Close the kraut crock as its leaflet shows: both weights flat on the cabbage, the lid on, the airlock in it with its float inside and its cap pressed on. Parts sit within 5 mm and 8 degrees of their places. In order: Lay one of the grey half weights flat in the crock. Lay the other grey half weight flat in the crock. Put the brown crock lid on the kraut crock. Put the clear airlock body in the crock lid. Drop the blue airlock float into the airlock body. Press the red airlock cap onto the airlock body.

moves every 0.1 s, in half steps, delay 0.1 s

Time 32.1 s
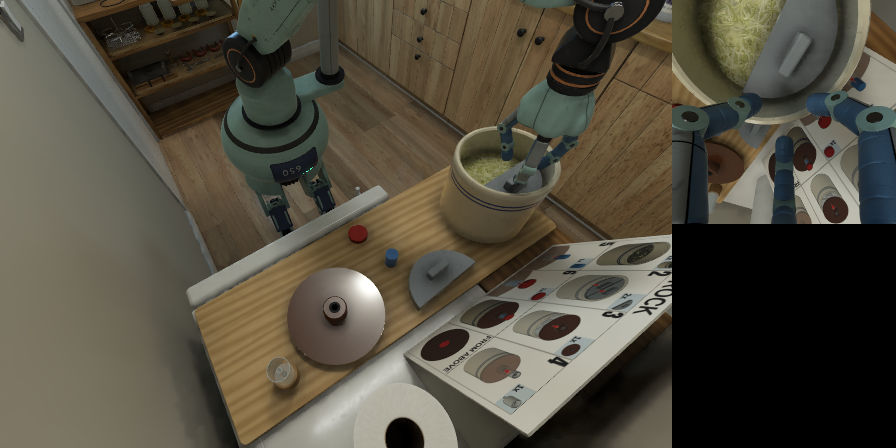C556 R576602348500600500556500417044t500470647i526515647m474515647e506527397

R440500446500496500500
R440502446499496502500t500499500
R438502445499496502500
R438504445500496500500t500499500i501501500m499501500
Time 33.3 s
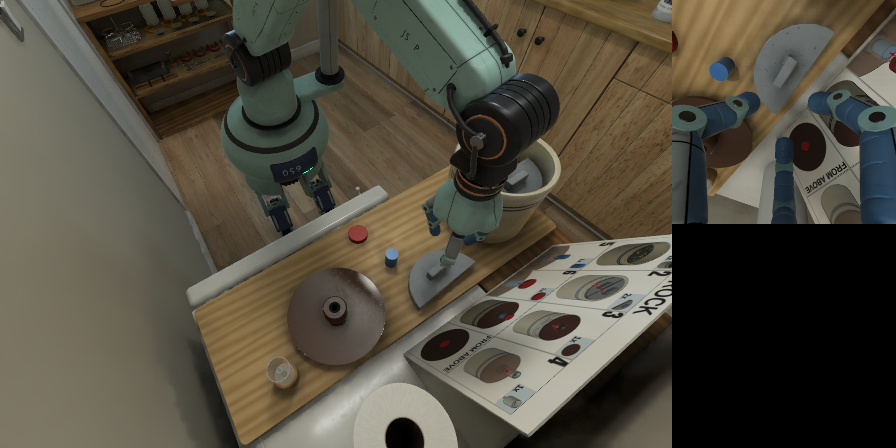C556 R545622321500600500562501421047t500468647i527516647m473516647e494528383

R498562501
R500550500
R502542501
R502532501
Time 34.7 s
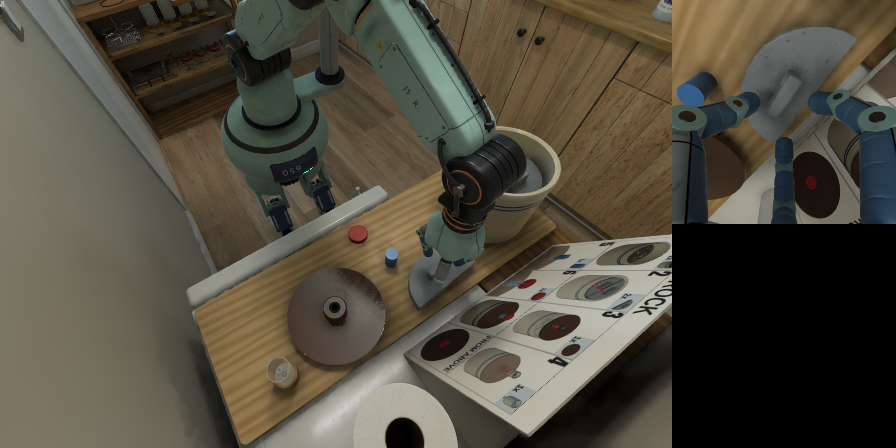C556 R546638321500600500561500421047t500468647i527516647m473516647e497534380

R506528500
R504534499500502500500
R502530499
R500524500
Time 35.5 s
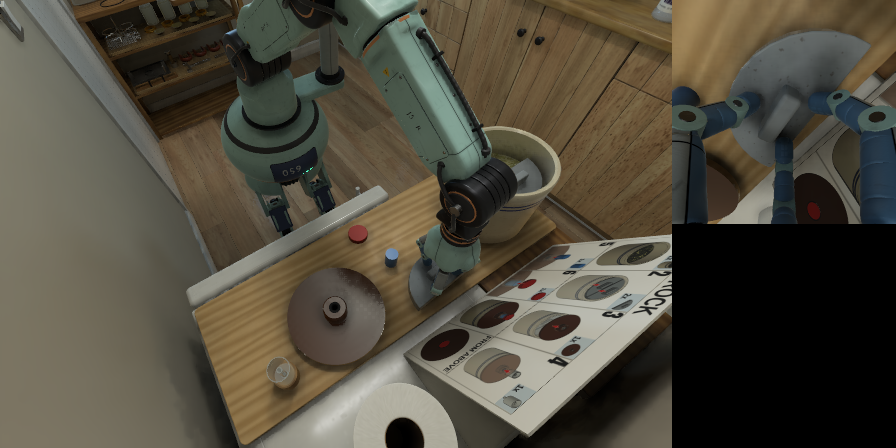C556 R546648321500600500560500420047t500468647i527516647m473516647e499539377

Rm499500500
hold
Rt500506500i496497500m504497500
hold
R500504500500502500500t500506500i496497500
Rt500506500i496498500m504498500
R500504500500500500500t500505500i496498500m504498500
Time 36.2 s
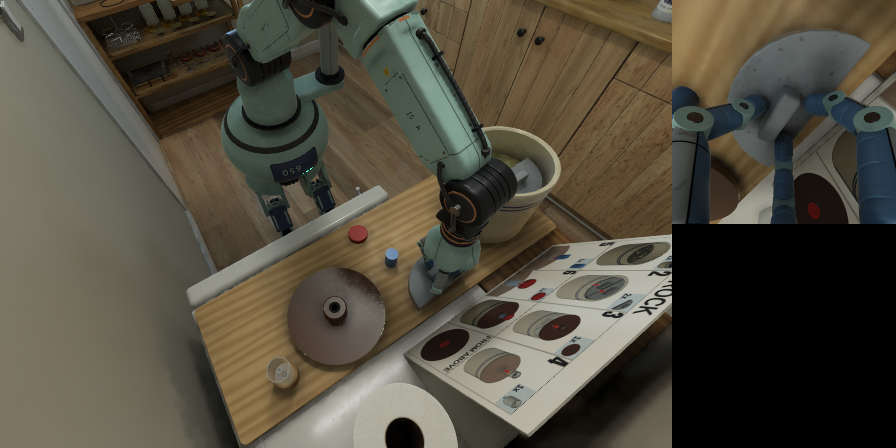C556 R547648321500600500559500420038t500474647i524513646m476514647e499539377

Rt500505500i496498500m504498500
Ri496498500m504498500
Rt500500499i496498500m504498500
R501502498t500499500i496498500m504498500
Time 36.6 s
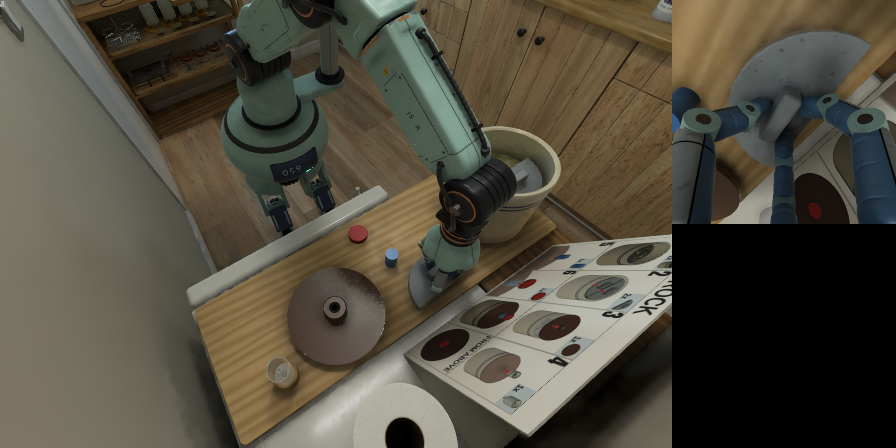C556 R546648321500600500559500420027t500479647i519511646m481511647e499539377

R501500498i496498500m504498500
R500494500i496498500m504498500
R502488501i496498500m504497500
R502484501i496497500m504497500
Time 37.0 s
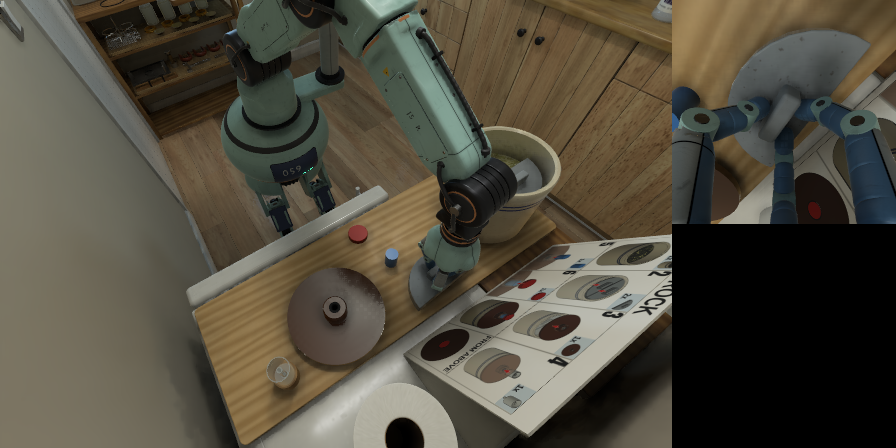C556 R546647321500600500559500420022t500478647i515509647m485509647e499538377

R500484500i496497500m504497500
R500484500i500499500m505497500
R500486500m505497499
R500490500m506496499
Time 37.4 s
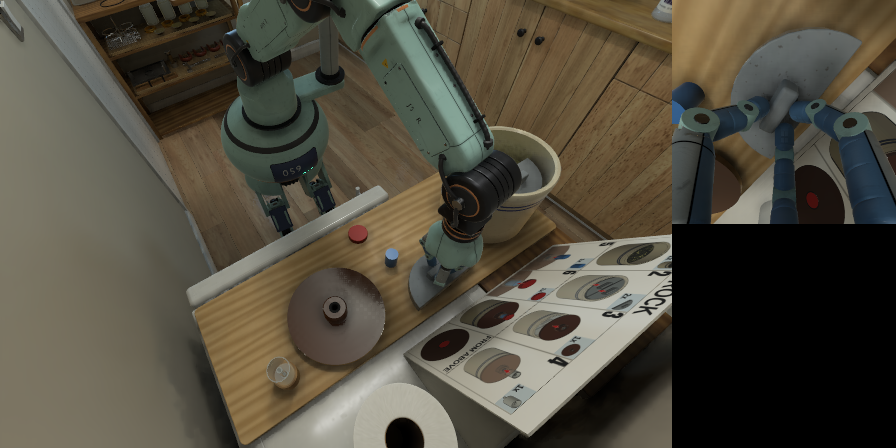C556 R547643321500600500559500420017t500477647i512507647m489507647e498536378

R500494500m505496500
Rm504497500
Rt500506498i493496497m506496496
Rt500515494i483491490m515491488
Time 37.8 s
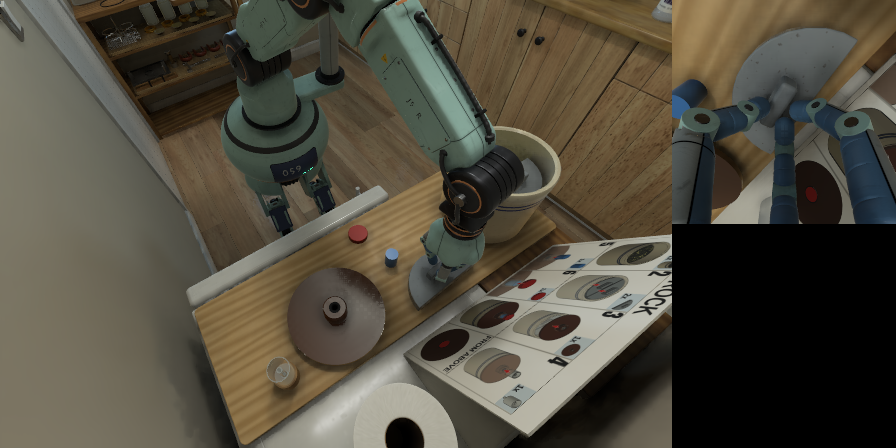C556 R547642321500600500559500420013t500478647i513507647m494504648e498536378

Rt500521490i475486483m522486481
Rt500517491i477488483m522487481
hold
Rt500497504i501504504m499502503
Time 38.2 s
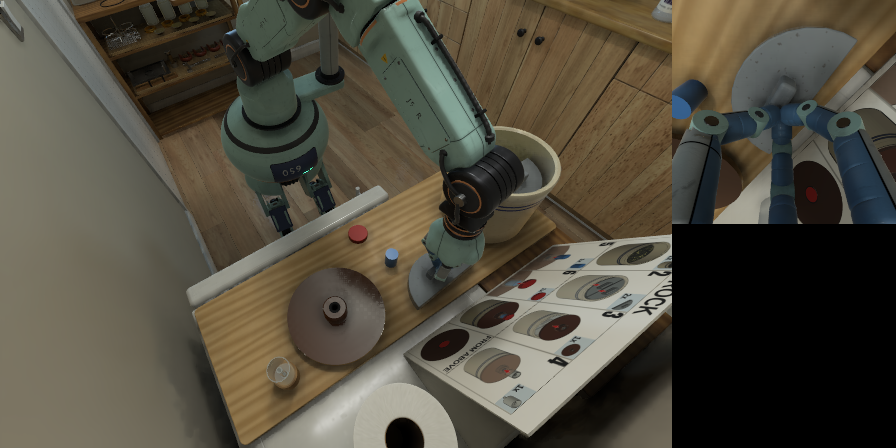C556 R547642321500600500559500420000t500489644i508501644m496500645e498536378

Rm498502503
Ri500503502
Rt500503500i497500500
R500502500t500491500i511508500m485510500
Rt500479500i519512500m477515500
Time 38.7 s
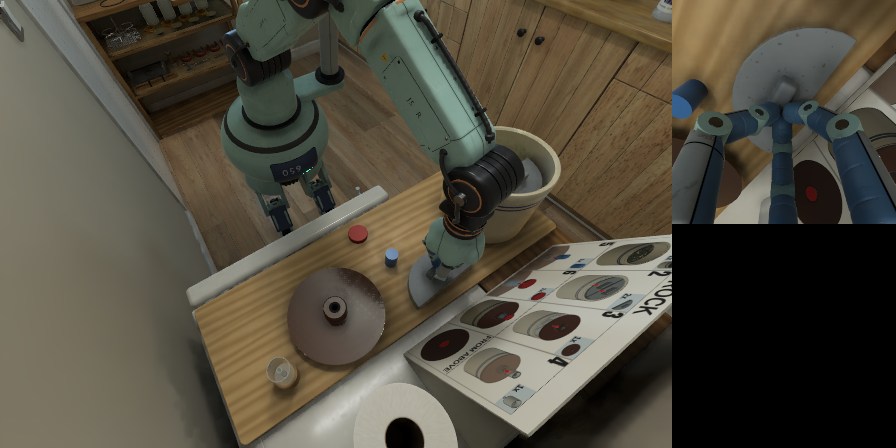C556 R547642321500600500559500420002t500487647i508503647m494501647e498536378

Ri519512500m476515499
Rt500490500i511507500m487508500
Rt500499500m497502500
Rt500502500i500501500
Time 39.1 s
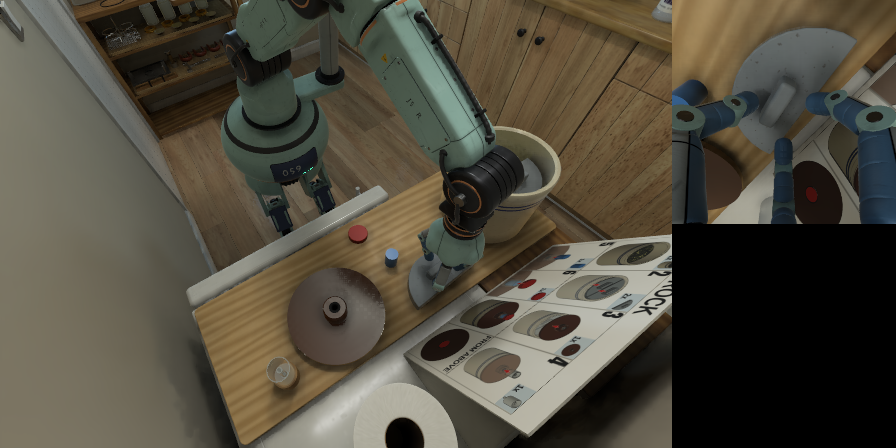C556 R547642321500600500559500420047t500468647i527515647m473515646e498536378

Rt500502500i499500500m502499500
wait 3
R500502500
R500506500
R499512502
R499518504
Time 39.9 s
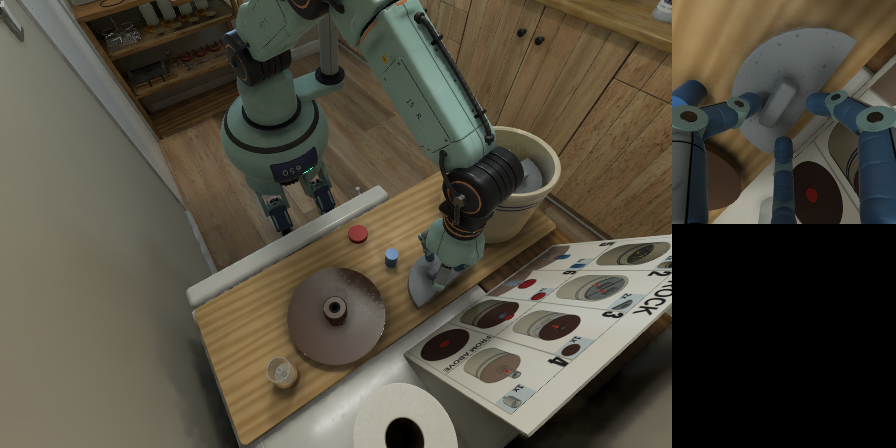C556 R547643321500600500559500420045t500470647i526515646m474515646e498537378

R499520502
R500518500
R499514502
R499508502
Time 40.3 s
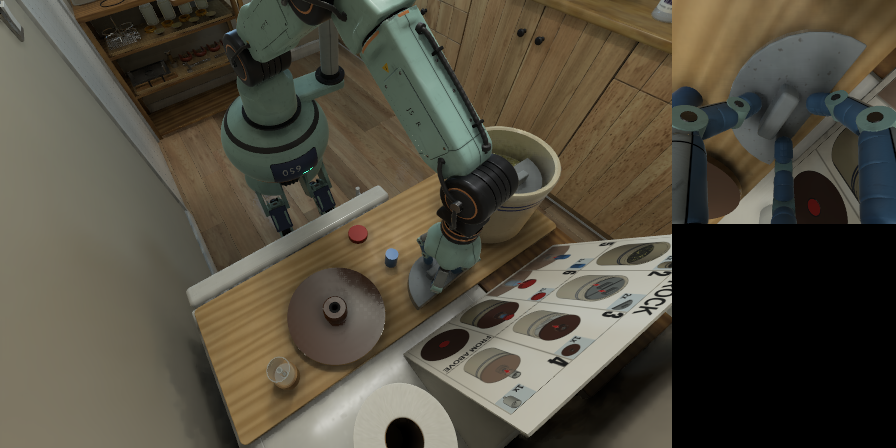C556 R547647321500600500559500420045t500470647i526515646m474515646e499538377

hold
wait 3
Rt500505500i496497500m504498500
hold
Rt500505500m504498500
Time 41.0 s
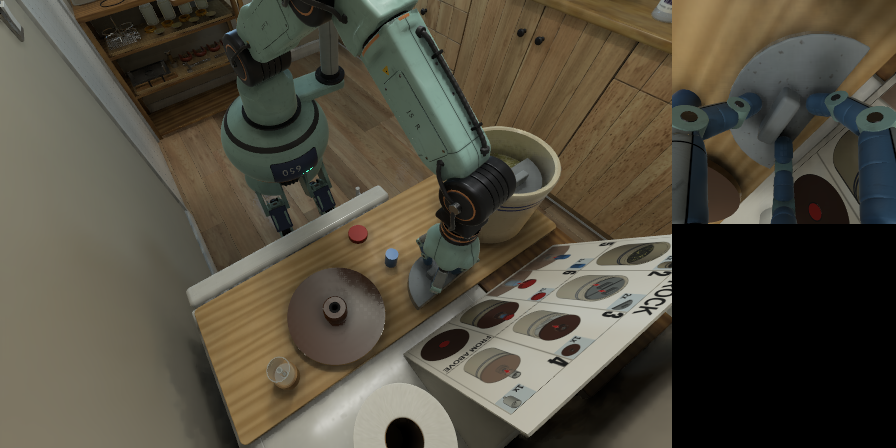C556 R547648321500600500559500420040t500472647i524514646m475514646e499538377

Rt500505500i496498500m504498500
Rt500505500i496498500m504498500
Rt500505500i496498500m504498500
Rt500505500i496498500m504498500
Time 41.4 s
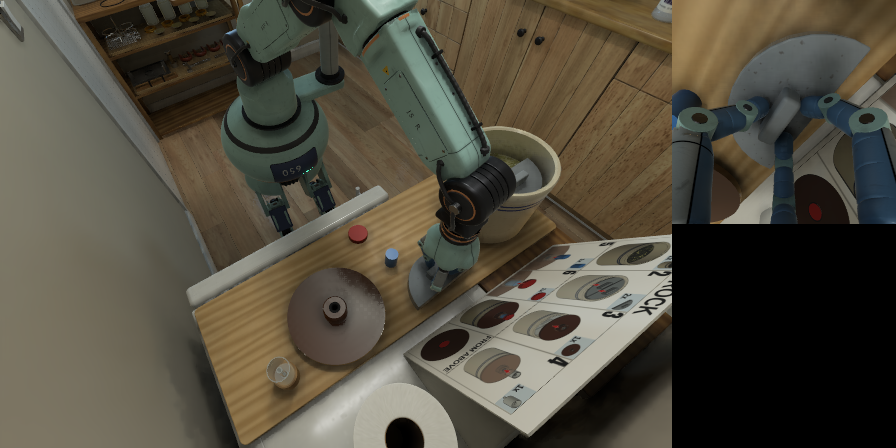C556 R546648321500600500559500420029t500478647i520511646m480512646e499538377

Rt500501500i496498500m504498500
Rt500499500i496498500m504498500
Ri496497500m504498500
Ri496497500m504497500
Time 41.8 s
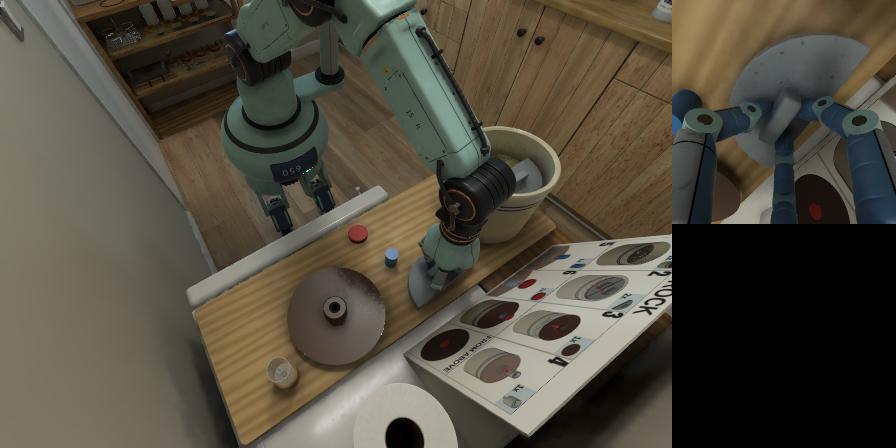C556 R546648321500600500559500420023t500480647i516510647m483510647e499538377

Ri496497500m504497500
Ri496497500m500499500
Ri495497500m499500500
Ri495497500
Ri495496499
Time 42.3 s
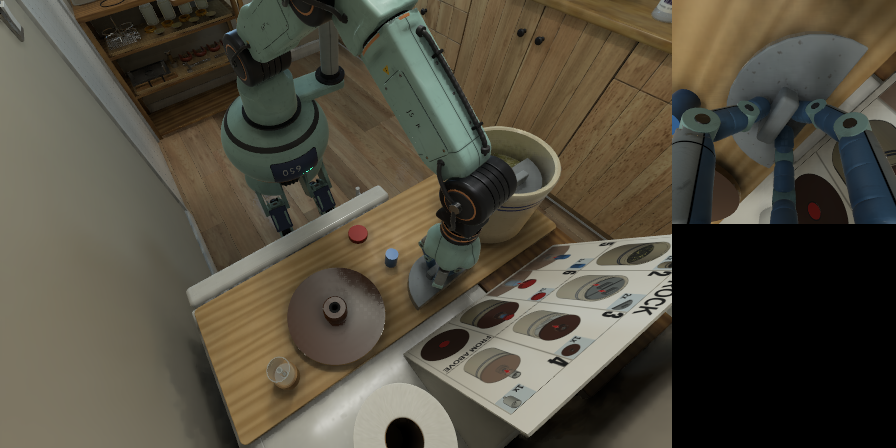C556 R547647321500600500559500420019t500478647i511507648m485509647e499538377

Ri494496499
Ri494495499
Ri494495499
Rt500505498i493495496m505497498
Rt500514494i484490488m515491491
Rt500521490i475485480m523487484
Rt500522489i477483480m522486484
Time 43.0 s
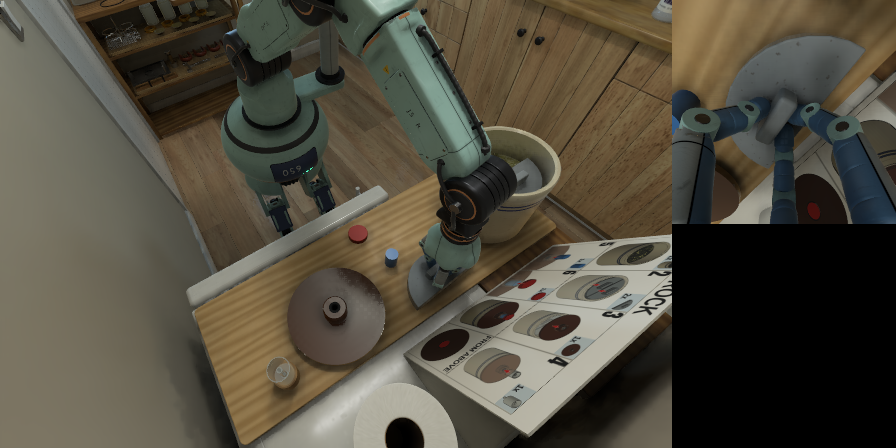C556 R547648321500600500559500420010t500480646i504506646m491507644e499538377

Ri480482482m518486486
Rt500521489m517486487
hold
hold
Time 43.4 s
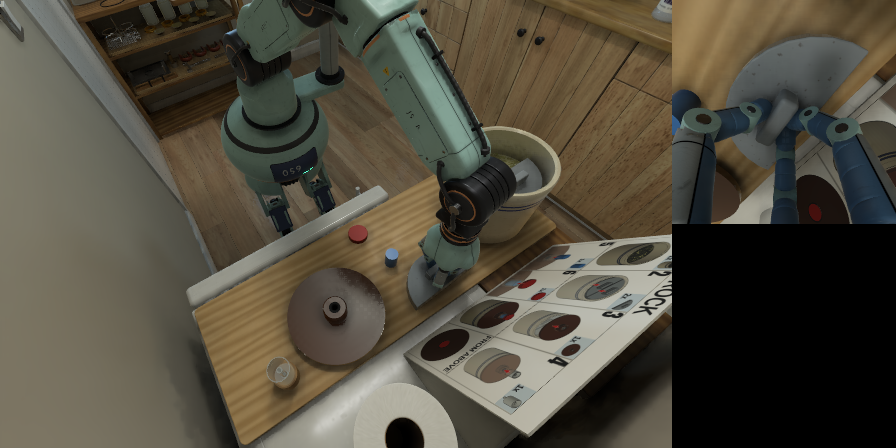C556 R546648321500600500559500420009t500480646i503506645m492506644e499538377

hold
R500498500i482481483
R500494500
R500490500
R500484500
R500480500
R500480500i483480483m516486487
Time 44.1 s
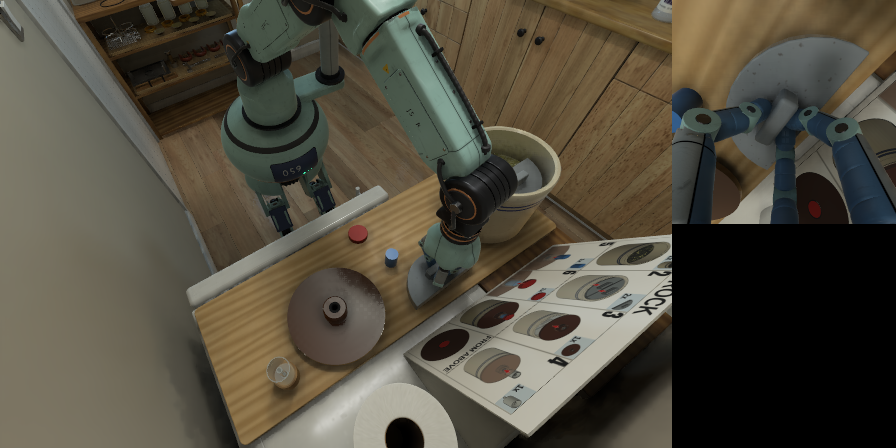C556 R546646321500600500559500420009t500480646i503506645m492506644e499537378

R500478500
R500480500
R499484502
R499490502
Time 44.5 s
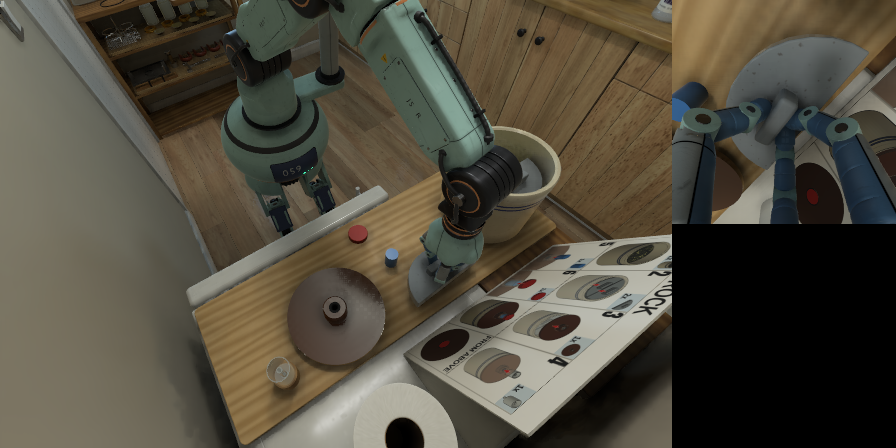C556 R547642321500600500559500420008t500480646i504506645m492506644e498535379

R500492500
R500494500t500523488i484479484m515486488
hold
hold
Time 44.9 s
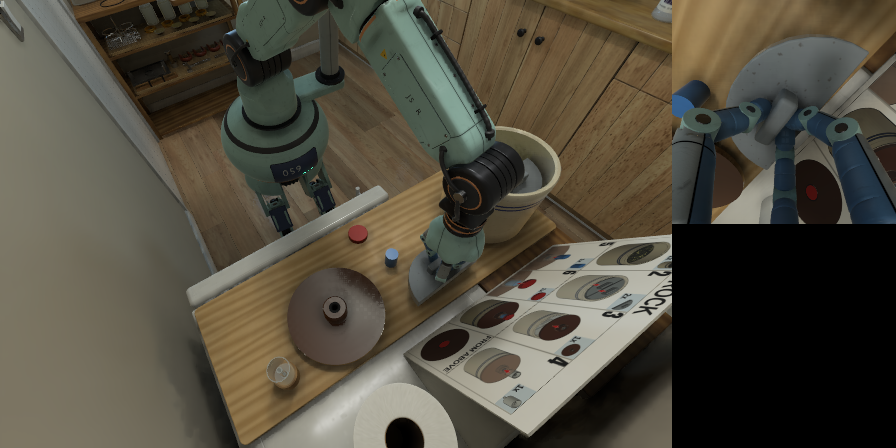C556 R547641321500600500559500420008t500480646i504506645m492506644e498535379

R500494500
R500490500
R500482500
R499476502t500523487i485479484m514486489
